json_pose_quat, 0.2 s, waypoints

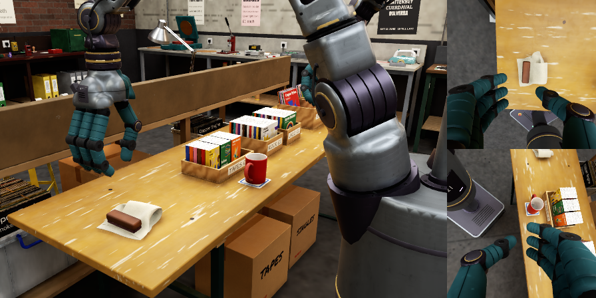R 605 -1 299, -14 44 -89, 78 60 18, 25, tips 0 -28 232, 37 25 235, 0 25 234, -37 25 235. L 323 707 222, 0 0 -100, 75 -66 0, 70, tips 0 51 232, 37 -48 235, 0 -48 235, -37 -48 235. Camera -665 612 580, 92 -19 -33, -20 -98 1
{"right": {"position": [0.605, -0.001, 0.299], "rotation": [0.159, -0.410, -0.881, -0.175], "gripper": 0.025, "thumb": [0.000, -0.028, 0.232], "index": [0.037, 0.025, 0.235], "middle": [0.000, 0.025, 0.234], "ring": [-0.037, 0.025, 0.235]}, "left": {"position": [0.323, 0.707, 0.222], "rotation": [0.000, -0.912, -0.410, -0.001], "gripper": 0.070, "thumb": [0.000, 0.051, 0.232], "index": [0.037, -0.048, 0.235], "middle": [0.000, -0.048, 0.235], "ring": [-0.037, -0.048, 0.235]}}

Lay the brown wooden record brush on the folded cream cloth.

{"done": true}
